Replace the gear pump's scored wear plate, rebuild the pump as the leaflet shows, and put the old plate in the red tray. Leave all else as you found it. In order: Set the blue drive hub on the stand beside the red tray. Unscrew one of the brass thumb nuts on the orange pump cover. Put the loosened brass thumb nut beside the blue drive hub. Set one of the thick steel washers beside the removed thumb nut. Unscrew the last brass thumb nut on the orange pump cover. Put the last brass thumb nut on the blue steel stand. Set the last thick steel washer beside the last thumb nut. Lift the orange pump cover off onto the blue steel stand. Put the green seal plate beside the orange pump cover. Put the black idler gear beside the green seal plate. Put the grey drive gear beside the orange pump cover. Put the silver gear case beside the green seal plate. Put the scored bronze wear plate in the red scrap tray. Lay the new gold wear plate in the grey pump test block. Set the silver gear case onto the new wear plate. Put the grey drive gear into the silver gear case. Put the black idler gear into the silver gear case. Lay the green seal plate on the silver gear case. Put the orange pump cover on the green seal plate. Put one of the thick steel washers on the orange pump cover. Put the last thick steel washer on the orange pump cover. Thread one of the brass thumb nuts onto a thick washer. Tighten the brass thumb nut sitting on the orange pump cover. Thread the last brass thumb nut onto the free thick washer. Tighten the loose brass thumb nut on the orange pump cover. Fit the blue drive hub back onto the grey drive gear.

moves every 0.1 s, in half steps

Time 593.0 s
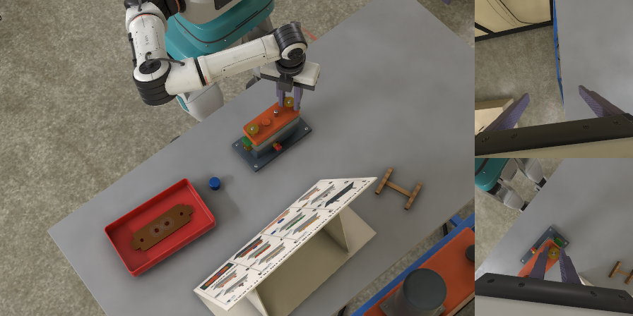C564 R514885474501600500592499461027e441826456 L630881559500600499425499434128e581811615

R501502498500598500500
R501502498500600500500
R501502498500600500500
R501502498500600500500e499480509
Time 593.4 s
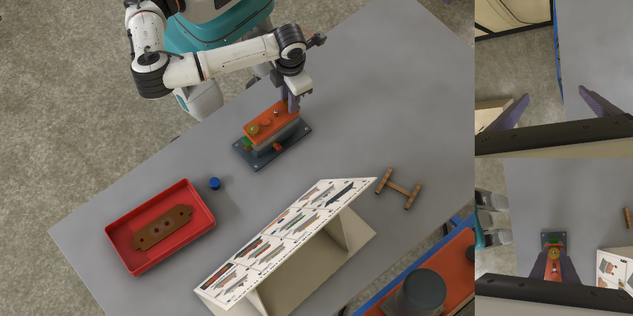C564 R513885474500600499539499408027e441822457 L630881559500600499425499434128e581811615

R501502498500600500500
R500504500500600500500
R500504500500600500500e498480511
R500504500500600500500
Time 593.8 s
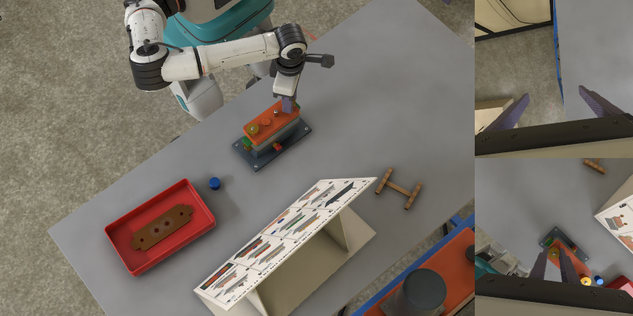C564 R513885474500600500464499407027e440817460 L630881559500600499425499434128e581811615

R501504498500600500500
R501504498500598500500e500478514
R501504498500598500500
R501504498500600500500
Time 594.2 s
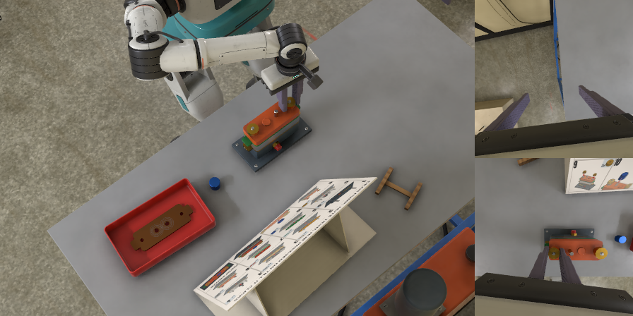C564 R514885475500600500410500457027e440812463 L630881559500600499425499434128e581811615

R500504500500600500500
R500504500500600500500e501474517
R500504500500600500500
R500506500500598500500
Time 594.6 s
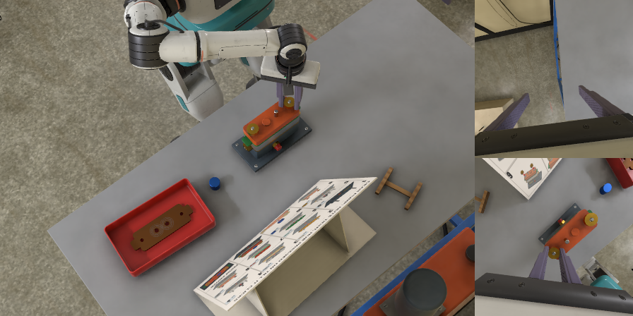C564 R514885475500600500405500532027e440807466 L630881559500600499425499434128e581811615

R500506500500584500500
R500506500500568500500
R500504500500544500500
R500504500500524500500
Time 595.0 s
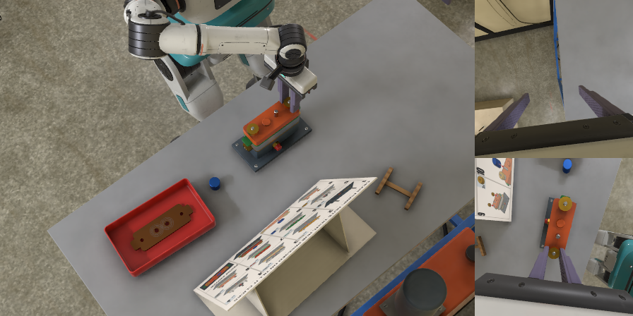C564 R514885474500600500434500575027e441803469 L630881559500600499425499434128e581811615

hold
hold
R500504500500500500515
R500504500500500500514
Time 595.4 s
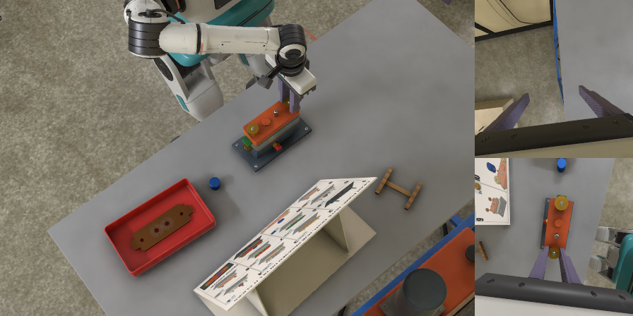C564 R514885474500600500438500578027e441803470 L630881559500600499425499434128e581811615

hold
hold
hold
hold
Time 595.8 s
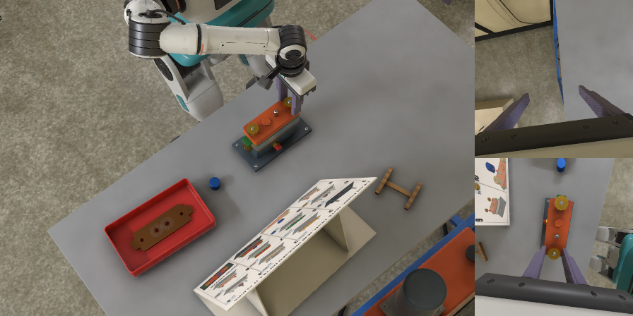C564 R514886474500600500438499578041e441803469 L630881559500600499425499434128e581811615

hold
hold
R500500500500472500500
R500500500500440500500e497510491
R500500500500418500500
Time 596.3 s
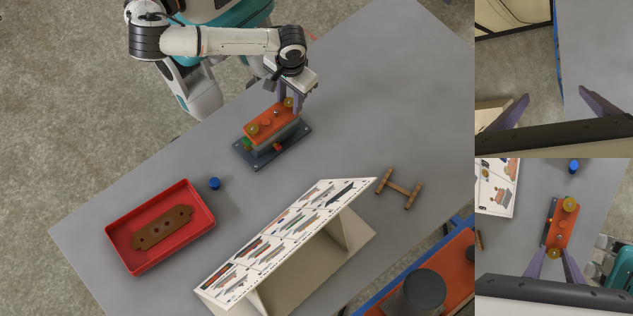C564 R514885474500600500422500563041e440804468 L630881559500600499425499434128e581811615

R500500500500402500500
R501500498500394500500
R500500500500394500500
R500500500500394500500
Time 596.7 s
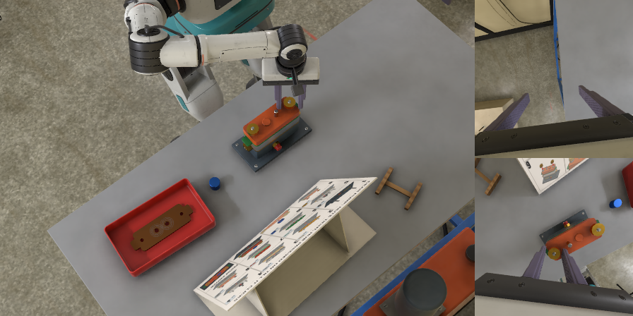C564 R514885475499600500401500489041e440810464 L630881559500600499425499434128e581811615

R500500500500394500500e499520487
R500500500500394500500
R500500500500394500500
R500502500500394500500
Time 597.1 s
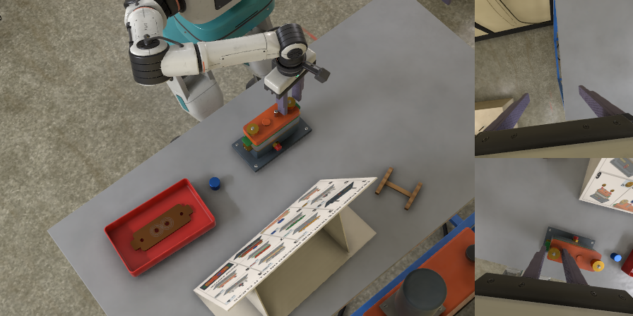C564 R514885475500600500440499420041e440816460 L630881559500600499425499434128e581811615

R500500500500394500500e501520488
R500500500500394500500
R500500500500394500500
R500500500502394501500
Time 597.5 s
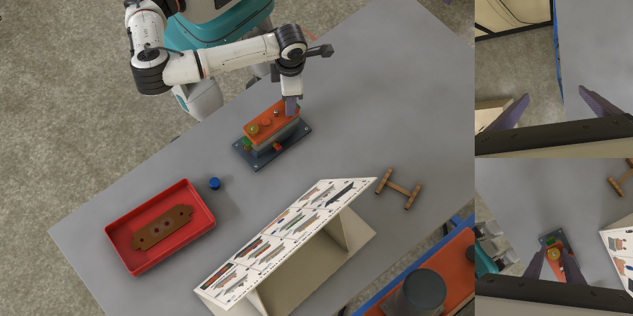C564 R514885474500600499517499402041e440821458 L630881559500600499425499434128e581811615

R500500500502394501500e502516494
R500500500500394500500
R500500500500394500500
R500500500500394500500
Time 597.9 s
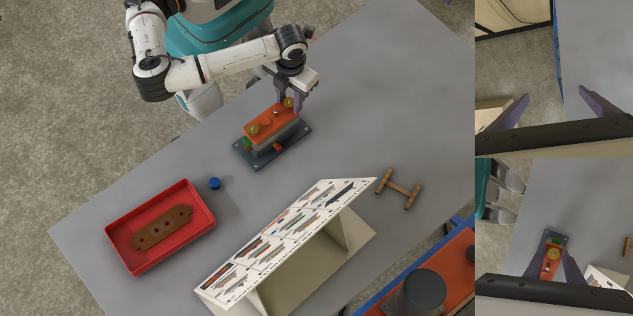C564 R514885474500600500584500445041e441825456 L630881559500600499425499434128e581811615

R500500500500394500500e503514495
R500500500500394500500
R500500500500392500500
R500500500500394500500
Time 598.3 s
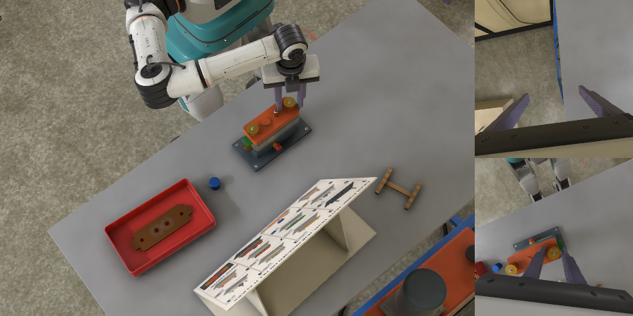C564 R514885474501600500597499524041e442829455 L630881559500600499425499434128e581811615

R500500500500394500500e505510496
R500500500500394500500
R500500500500396500500
R500500500500412500500
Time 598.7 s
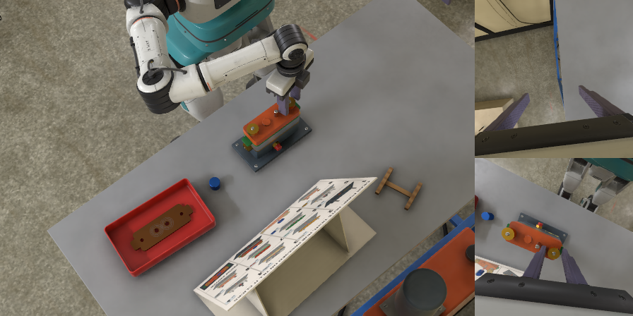C564 R514885474500600501549499587041e443832454 L630881559500600499425499434128e581811615

R500498500498430499500
R500498500497452501500
R500500500499472502500
R502502501500488500500
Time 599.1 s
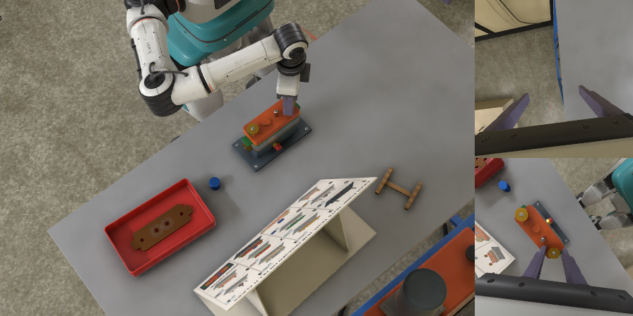C564 R514885474500600500512500599041e444834453 L630881559500600499425499434128e581811615

hold
hold
R500498500500500500460
hold
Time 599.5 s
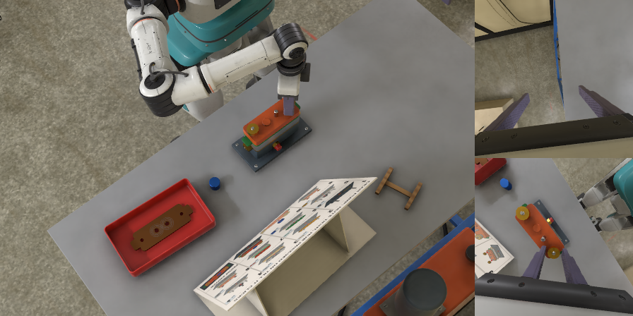C564 R514885474500600500510500599041e444834453 L630881559500600499425499434128e581811615

R500500500
hold
hold
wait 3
R500500500500524500500e496492502
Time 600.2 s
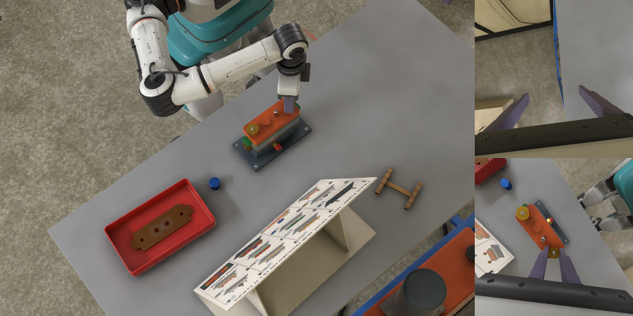C564 R514885474500600500513500599027e444834453 L630881559500600499425499434128e581811615

R499502502500548500500
R499502502500572500500
R499502502500592500500
R499502502500602500500e495482504
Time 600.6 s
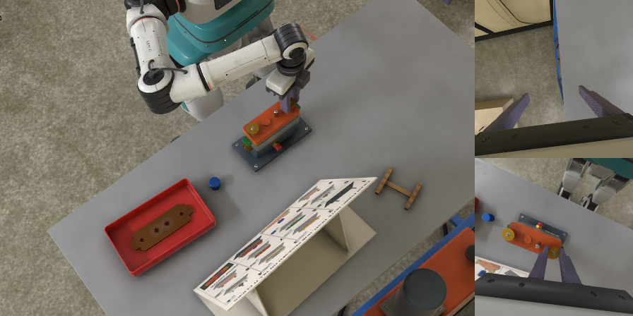C564 R514885474500600500567500574027e443832454 L630881559500600499425499434128e581811615

R499502502500602500500
R499502502500602500500
R501502503500602500500
R501502503500602500500e496482507
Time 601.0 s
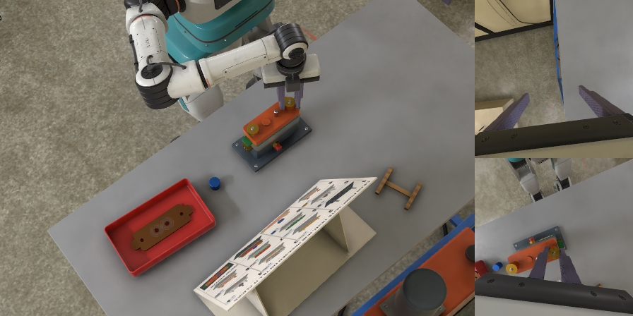C564 R514885474500600499600500505027e442828455 L630881559500600499425499434128e581811615

R502502501500602500500
R502502501500602500500
R502502501500602500500
R502502501500602500500e496480507
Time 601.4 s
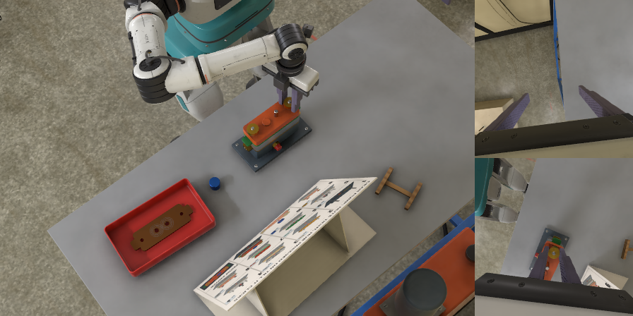C564 R513885474500600500574500433027e441825456 L630881559500600499425499434128e581811615

R502502501500602500500
R502502501500602500500
R502502501500598500500e496480509
R502502501500586500500
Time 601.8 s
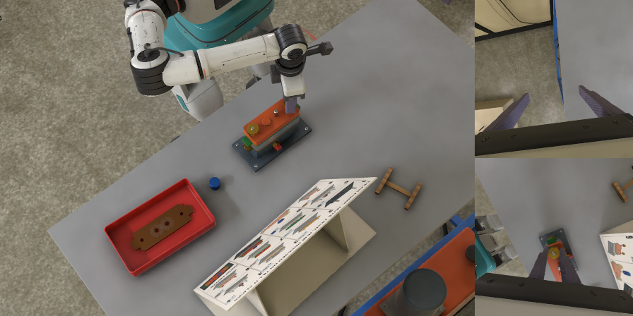C564 R513885474499600500508500400027e441820458 L630881559500600499425499434128e581811615

R503504499500572500500
R503504499500560500500
R503504499500554500500
R503504499500548500500
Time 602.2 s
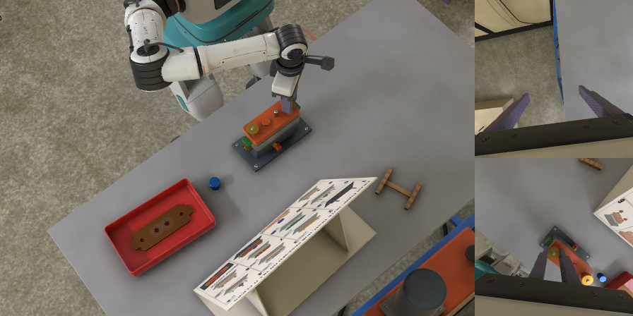C564 R513885474499600500463500407027e440818459 L630881559500600499425499434128e581811615

R501504498500538500500
R501504498500522500500
hold
R501504498500504500500
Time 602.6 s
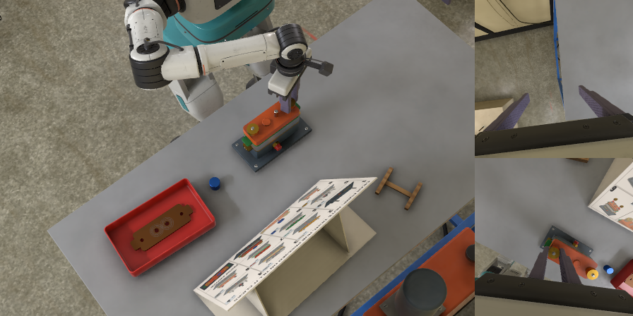C564 R513885474499600500451500413027e440817460 L630881559500600499425499434128e581811615

hold
hold
R501504498500520500500
R501504498500538500500e498486506
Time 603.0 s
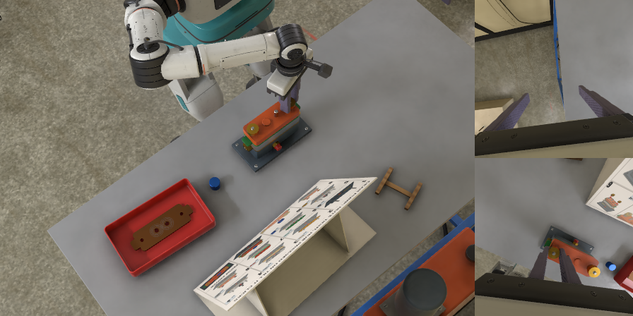C564 R513885475499600500442500418027e440817460 L630881559500600499425499434128e581811615

R501504498500546500500
R501504498500544500500
R500504500500528500500
R500504500500512500500
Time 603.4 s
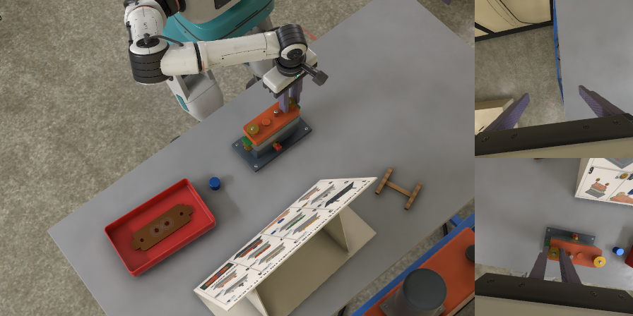C564 R514885475499600500425500434027e440814461 L630881559500600499425499434128e581811615

hold
hold
R500504500500522500500
R500504500500542500500
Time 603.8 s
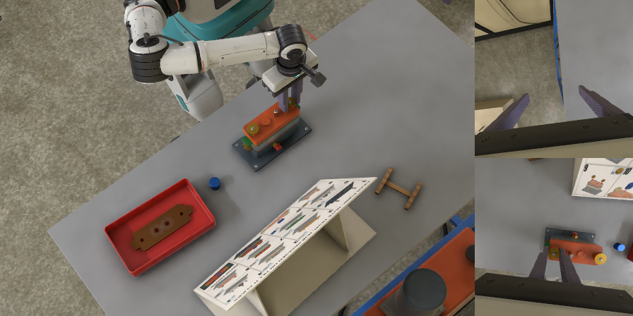C564 R514885475500600500419500442027e440814461 L630881559500600499425499434128e581811615

R500504500500550500500
R500504500500546500500
R500504500500530500500
hold
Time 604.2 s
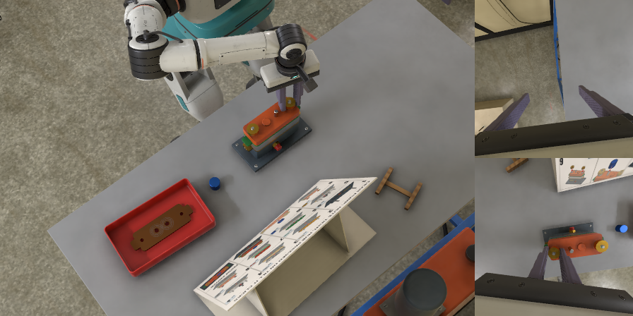C564 R514885475500600500407500464028e440812462 L630881559500600499425499434128e581811615

hold
R501502498500526500500
R501504498500548500500
R500502500500558500500
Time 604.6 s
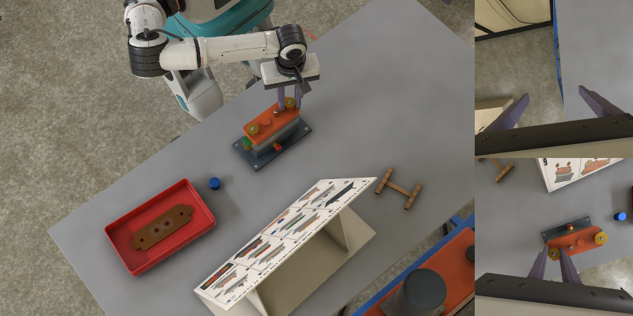C564 R514885475500600500401500486029e440811463 L630881559500600499425499434128e581811615

R500502500500558500500e500482514
R500502500500554500500
R500502500500548500500
R500502500500536500500
